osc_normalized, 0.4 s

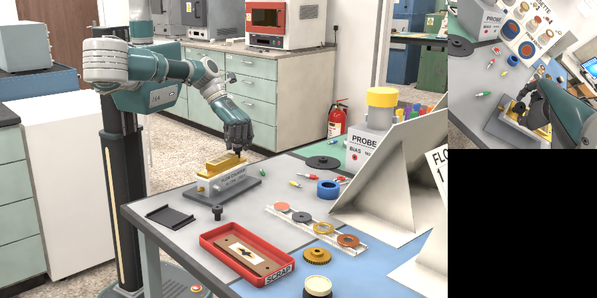R 450 -66 113, 0 0 -100, 100 -10 0, 15, tips 5 26 125, 26 67 125, 7 45 69, -10 42 61, -22 41 55. Base. Camera 1084 -1032 524, -54 77 -34, 82 57 -2

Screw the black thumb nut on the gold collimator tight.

[0.000, 0.000, 0.000, 0.000, 0.000, 0.000, 1.00, 0.046, 0.077, -0.007, -0.035, -0.071, -0.014, 0.000, 0.000, 0.000, 0.000, 0.000, 0.000, 0.000, 0.000, 0.000, 0.000, 0.000, 0.000]
